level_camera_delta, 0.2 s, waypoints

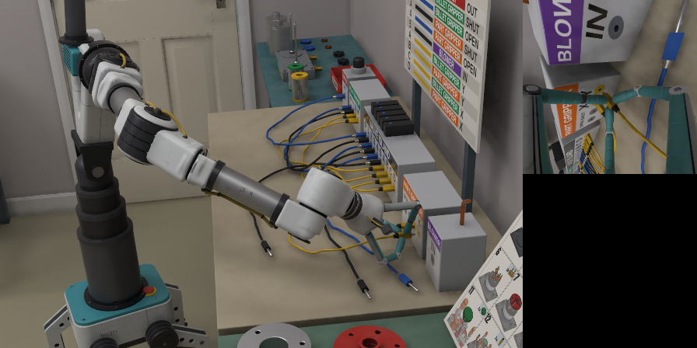R 265 842 1333, 66 65 39, -74 65 16, 12, tips 0 -11 166, 11 5 166, -12 6 166. Base. Camera 877, -3 45 89, 100 6 0

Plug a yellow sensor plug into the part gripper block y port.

R508500501498499499488t500507496i481495489m519495489 B500500500
